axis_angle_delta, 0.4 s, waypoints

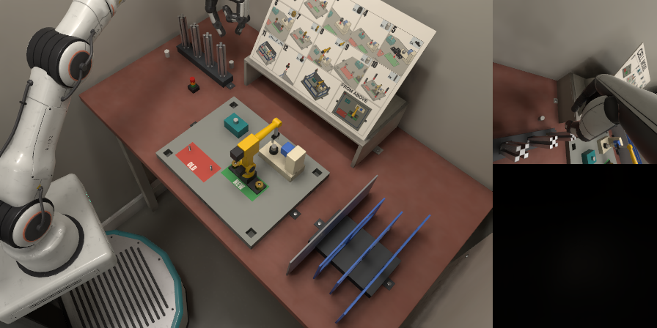R 758 261 167, -8 -23 -97, 92 -38 1, 12, tips 21 42 176, 22 89 178, 9 62 106, -14 57 94, -31 56 84. Base. Camera 288 -578 956, 28 45 -85, 85 -53 0

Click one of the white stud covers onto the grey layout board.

position: 0.7 0.6 -10.5; rotation: -0.14 0.05 -0.99 10.4; gripper: 1.2; thumb: 0.0 0.0 0.0; index: 0.0 0.1 0.0; middle: 0.0 0.0 0.0; ring: 0.0 0.0 0.0; little: 0.0 0.0 0.0
base: 0.0 0.0 0.0
